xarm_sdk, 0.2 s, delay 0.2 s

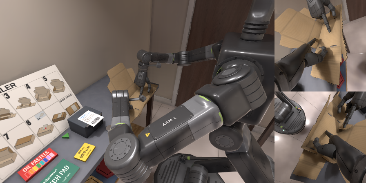R 450 -145 840, -3 -53 -85, 5 84 -53, 4, tips 55 74 95, 27 146 94, 5 40 64, -10 37 59, -24 37 54. L 458 107 806, 3 -6 -100, -57 82 -7, 5, tips 54 -73 96, 34 -146 93, 5 -40 64, -10 -38 59, -21 -37 54. Base. Camera 97 631 1364, 40 -74 -55, -88 -48 1
right.set_servo_cartesian([449.5, -144.7, 839.5, -147.8, -0.1, 176.4])
right.set_gripper_position(37)
right.move_thumb(55.2, 73.9, 95.0)
right.move_index(27.0, 145.9, 94.2)
right.move_middle(5.1, 40.4, 64.2)
right.move_ring(-9.7, 37.2, 58.6)
right.move_little(-24.1, 36.7, 54.2)
left.set_servo_cartesian([458.0, 107.0, 806.4, -176.1, -0.3, -145.2])
left.set_gripper_position(42)
left.move_thumb(54.3, -73.5, 95.9)
left.move_index(34.4, -146.2, 93.1)
left.move_middle(5.1, -40.2, 63.9)
left.move_ring(-9.6, -38.1, 58.6)
left.move_little(-20.9, -37.5, 54.2)
base.move(0.0, 0.0, 0.0)

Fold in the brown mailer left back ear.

right.set_servo_cartesian([449.2, -144.3, 836.8, -147.1, -0.1, 176.5])
right.set_gripper_position(57)
right.move_thumb(56.7, 74.5, 93.5)
right.move_index(28.3, 151.1, 85.7)
right.move_middle(5.1, 39.9, 64.3)
right.move_ring(-9.6, 36.7, 59.1)
right.move_little(-24.0, 36.2, 54.7)
left.set_servo_cartesian([457.1, 108.6, 808.1, -176.3, -0.2, -145.5])
left.set_gripper_position(61)
left.move_thumb(54.8, -73.7, 94.7)
left.move_index(23.4, -151.7, 85.2)
left.move_middle(5.1, -39.7, 64.4)
left.move_ring(-9.6, -37.5, 58.9)
left.move_little(-20.8, -37.2, 54.6)
base.move(0.0, 0.2, 0.0)
